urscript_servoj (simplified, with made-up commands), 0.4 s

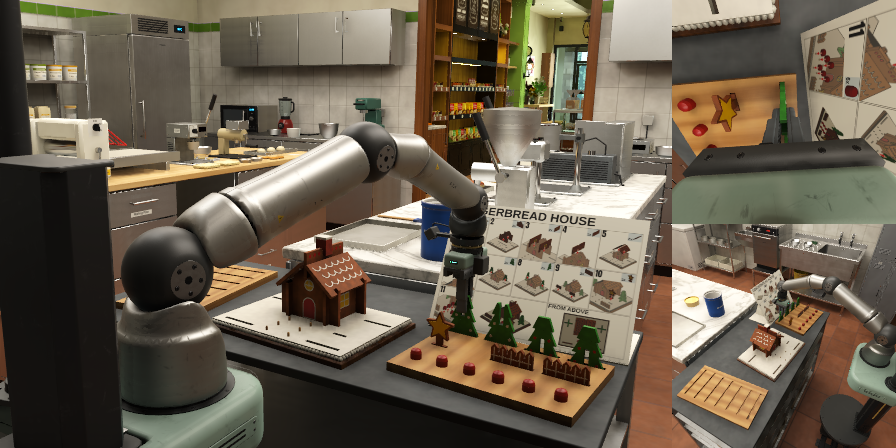R joints 18 64 9 52 -9 64 -93, 716 -176 80, 0 0 -100, 99 -13 0, 8. Torso joints 581. Base. Camera -562 -598 525, 85 49 -20, 50 -87 1
servoj([0.3218, 1.1157, 0.1558, 0.9110, -0.1551, 1.1226, -1.6302])
rq_move(237)
set_torso([0.581])
set_base([0.000, 0.000, 0.0000])

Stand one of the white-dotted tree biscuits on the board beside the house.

servoj([0.3225, 1.0920, 0.1582, 0.9062, -0.1535, 1.1509, -1.6313])
rq_move(236)
set_base([0.000, 0.000, 0.0001])
